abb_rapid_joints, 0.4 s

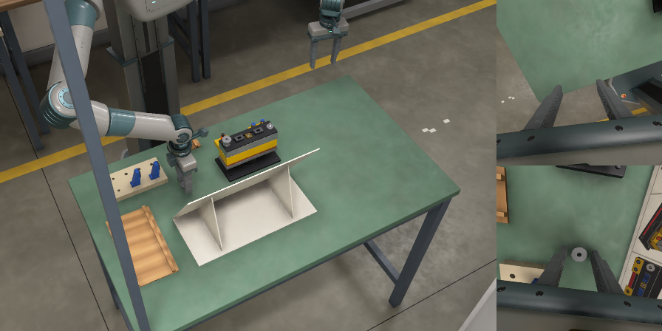R joints 72 45 -112 107 -116 62 -7, 501 -254 20, 0 0 -100, 98 -21 0, 48. L joints 93 65 -113 119 81 -71 -149, 490 373 187, 0 0 -100, -41 -91 0, 68. Torso joints 897. Base. Camera 1497 -880 1506, -48 43 -77, 65 76 2
T_ROB_R: MoveAbsJ [71.7,45.1,-111.5,107.3,-115.5,62.3,-6.6], vmax, fine, tool0;
T_ROB_R: g_MoveTo 47.5;
T_ROB_L: MoveAbsJ [93.0,65.2,-113.3,119.1,80.8,-71.3,-148.9], vmax, fine, tool0;
T_ROB_L: g_MoveTo 68.0;
Set_torso [896.6];
Set_base [0.0,0.0,0.0];

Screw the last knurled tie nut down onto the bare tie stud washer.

T_ROB_R: MoveAbsJ [71.9,45.1,-111.4,107.6,-115.2,62.5,-6.6], vmax, fine, tool0;
T_ROB_R: g_MoveTo 0.4;
